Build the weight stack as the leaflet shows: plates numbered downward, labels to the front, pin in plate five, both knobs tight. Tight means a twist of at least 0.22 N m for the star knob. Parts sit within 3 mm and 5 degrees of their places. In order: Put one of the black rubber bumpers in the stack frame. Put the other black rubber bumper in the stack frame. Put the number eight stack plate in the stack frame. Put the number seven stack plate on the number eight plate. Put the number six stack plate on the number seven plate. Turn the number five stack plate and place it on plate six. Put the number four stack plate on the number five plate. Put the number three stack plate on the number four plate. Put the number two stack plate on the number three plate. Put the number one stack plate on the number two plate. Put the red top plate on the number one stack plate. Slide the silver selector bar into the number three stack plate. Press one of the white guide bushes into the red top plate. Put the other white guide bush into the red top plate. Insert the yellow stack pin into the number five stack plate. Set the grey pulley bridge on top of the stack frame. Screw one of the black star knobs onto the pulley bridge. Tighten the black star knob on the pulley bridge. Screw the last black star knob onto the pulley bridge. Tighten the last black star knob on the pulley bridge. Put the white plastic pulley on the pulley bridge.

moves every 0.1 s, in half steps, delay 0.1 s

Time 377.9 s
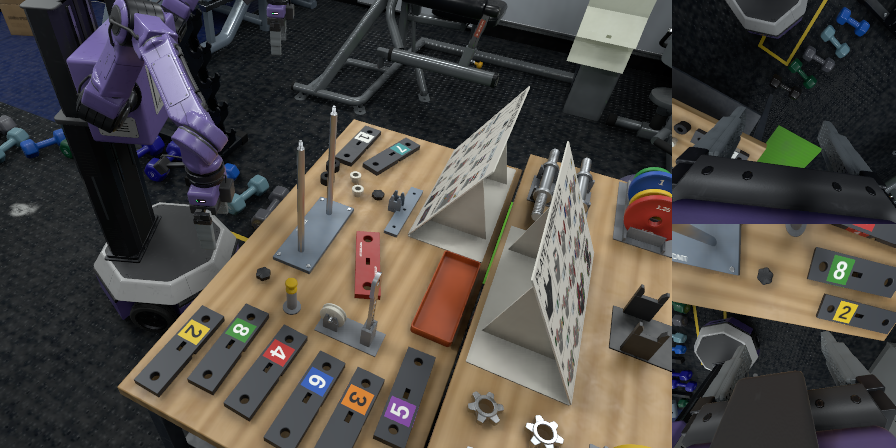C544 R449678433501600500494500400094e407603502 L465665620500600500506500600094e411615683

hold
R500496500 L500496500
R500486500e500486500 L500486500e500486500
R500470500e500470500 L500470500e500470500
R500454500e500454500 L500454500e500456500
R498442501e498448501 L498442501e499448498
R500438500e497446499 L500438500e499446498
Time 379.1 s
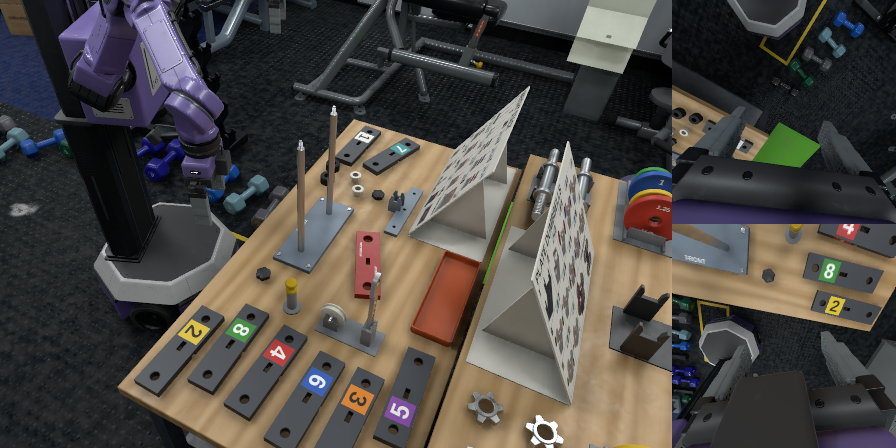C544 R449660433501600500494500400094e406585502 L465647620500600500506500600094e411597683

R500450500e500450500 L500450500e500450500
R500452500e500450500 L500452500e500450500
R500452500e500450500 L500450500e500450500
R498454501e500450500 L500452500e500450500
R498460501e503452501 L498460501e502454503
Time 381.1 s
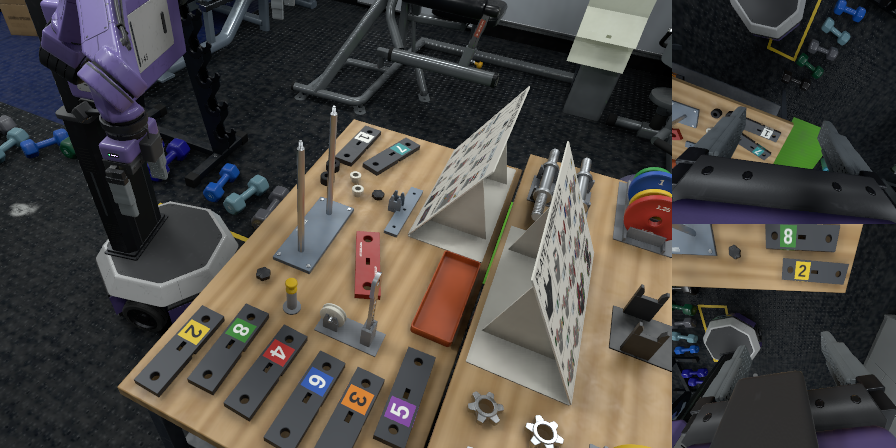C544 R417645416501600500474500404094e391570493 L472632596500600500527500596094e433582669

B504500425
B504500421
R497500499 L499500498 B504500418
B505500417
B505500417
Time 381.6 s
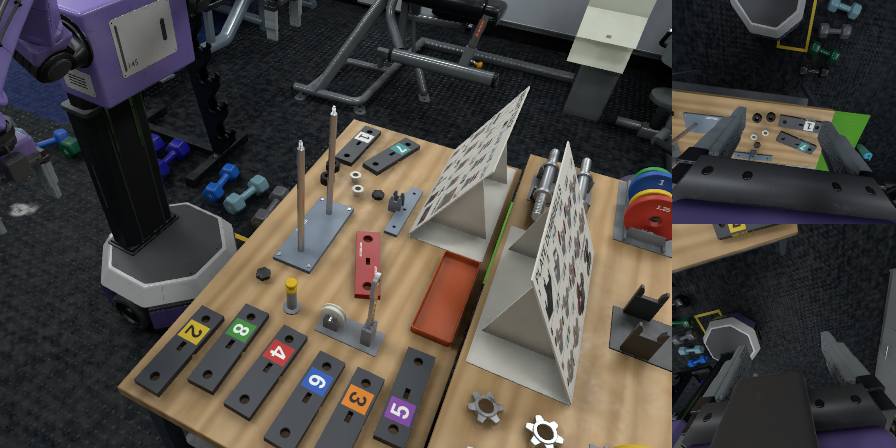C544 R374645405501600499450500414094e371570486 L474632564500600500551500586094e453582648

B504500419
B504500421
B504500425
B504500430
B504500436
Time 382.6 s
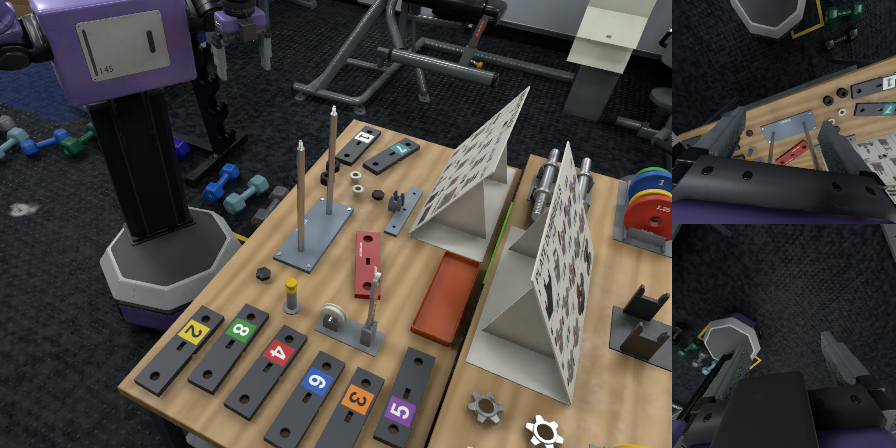C544 R293644415501600499415500447094e326570489 L456631509500600500585500553094e477582590

B501500491
R504500500 B505500498
B516500501
B530500500
L505504493 B544500499
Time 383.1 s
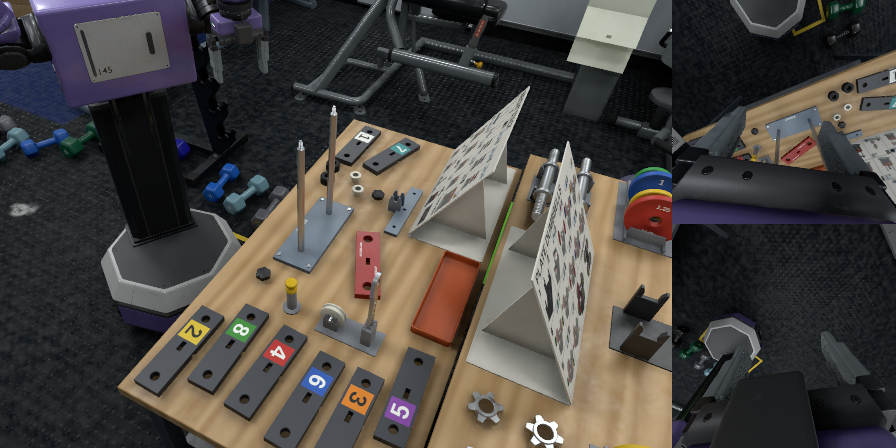C544 R293644413501600498414500448094e327570487 L457631506500600499586500552094e478582586

B554500499
B560500499
B561500499
B560500499
B554500499
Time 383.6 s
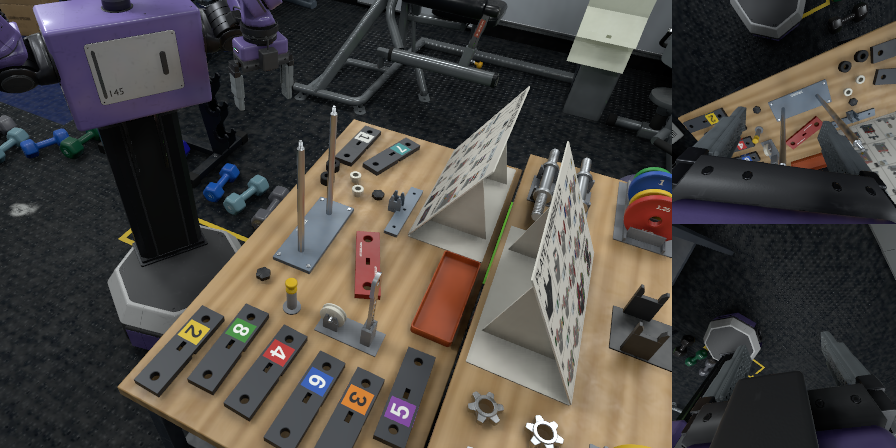C544 R310645384500600499414500448094e344570458 L474632476500600500586500551094e496582556

B545500499
B532500499
B518500500
B506500503
B501500511
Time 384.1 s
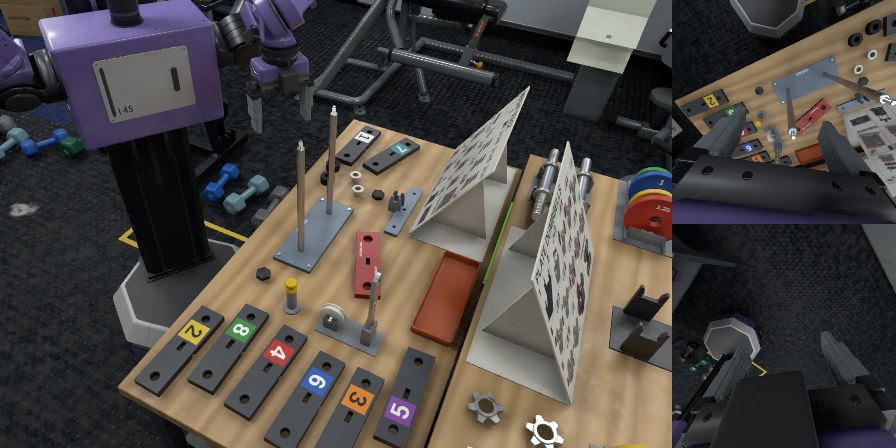C544 R318645371500600499414500449094e351570445 L481632463500600500586500551094e503582543

B501500522
R503500498 B502500534
R509500495 B503500545
L504502500 B504500554
B505500562
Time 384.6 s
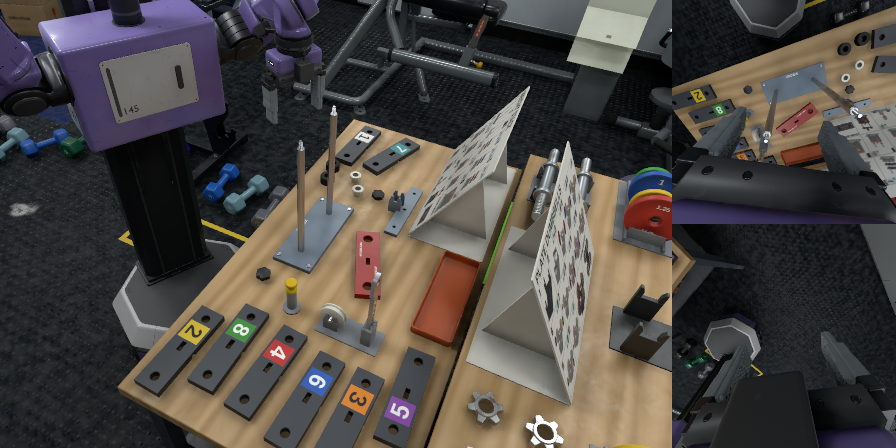C544 R336645363501600499420500440094e360570442 L489632473500600500580500560094e502582553

R501498502 L501498506 B506500568
B506500574
B507500578
B507500581
B507500581
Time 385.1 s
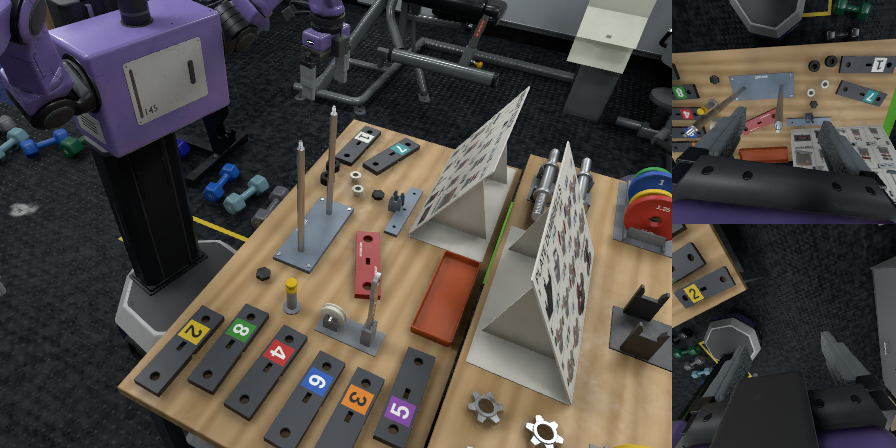C544 R390645353501600499441500419094e392570435 L504631503500600500559500581094e493582585

B506500580
B506500578
B506500574
B506500568
B506500560
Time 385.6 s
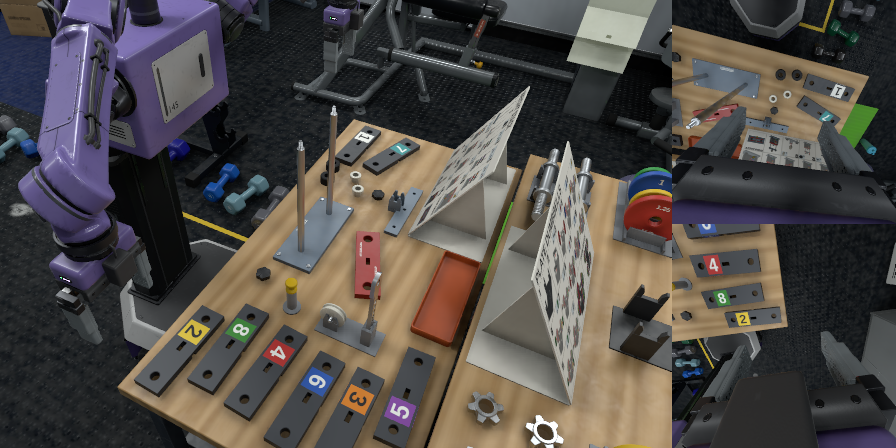C544 R437644358501600500464500407094e416570437 L510631532500600500536500593094e480582606

L499500498 B505500551
R497500499 B503500542
B502500532
R495500499 B502500520
L499498498 B501500508
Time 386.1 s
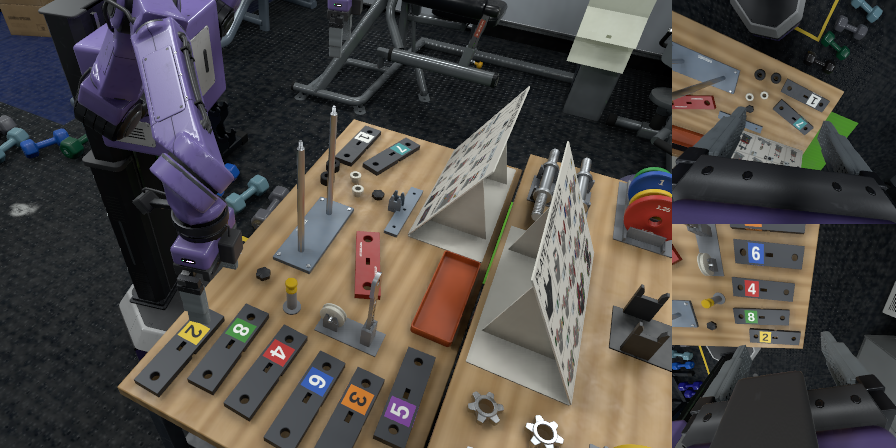C544 R466644367501600500479500402094e434570442 L509631550500600500521500598094e467582620

R496500498 L500500496
hold
hold
hold
L501500502
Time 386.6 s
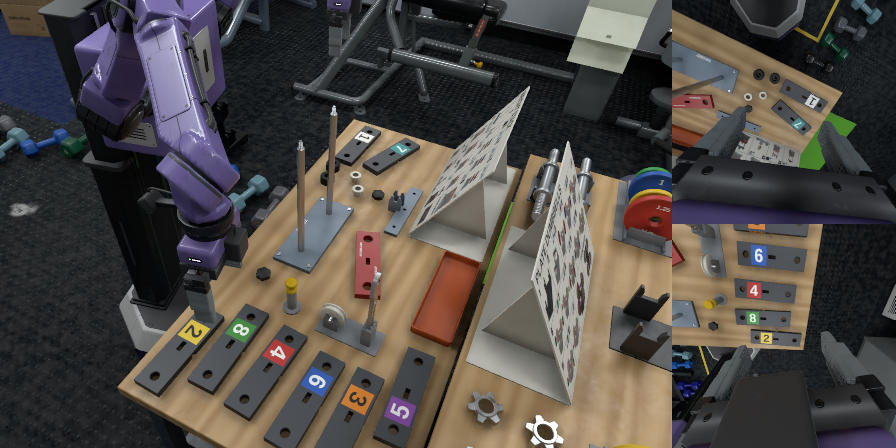C544 R466644367501600500480500402094e435570442 L509631550500600500520500598094e466582620

hold
hold
hold
L500504500498496501500
L498512501498492504496
L498522501495486507500
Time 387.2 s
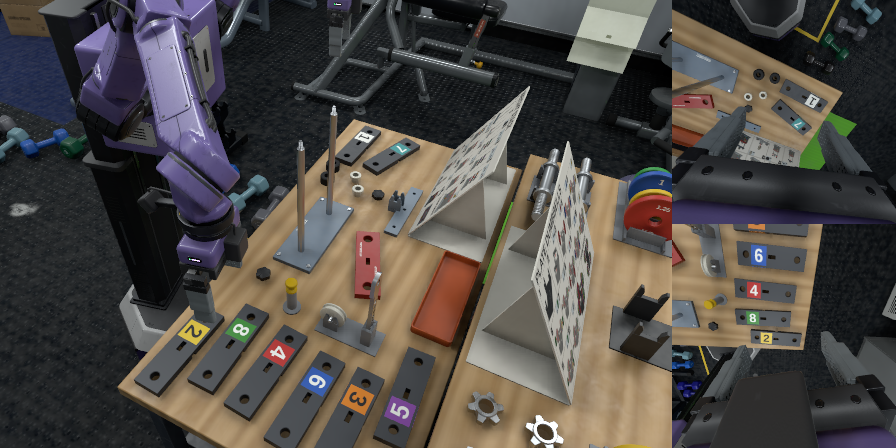C544 R466644367501600500480500402094e435570442 L509632550500600500519500598092e466583621

L498532501493482511500
L497540499490476515500
L495548499487470517495
L496550500486468520500
L497552499486468520500
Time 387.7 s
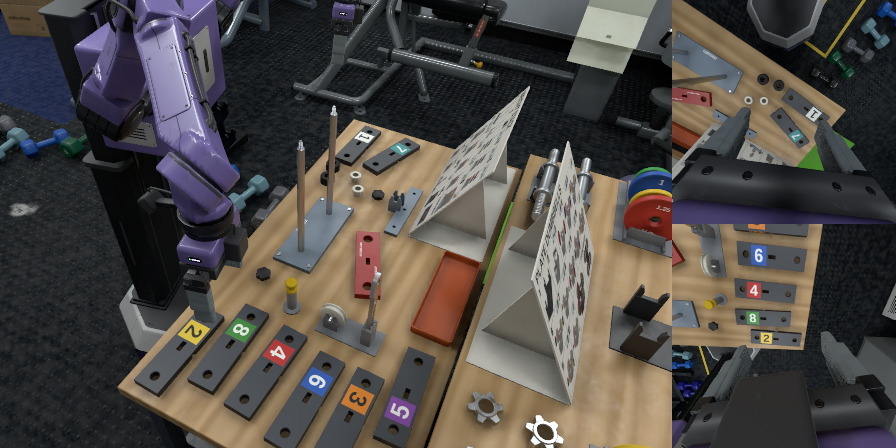C544 R466644367501600500480500402094e435570442 L509639550492599493504507600085e468587623

L497550499486468520500
L497550499487466517496
L497548499487466517500
L497550499488468519500
L499550498486468520500
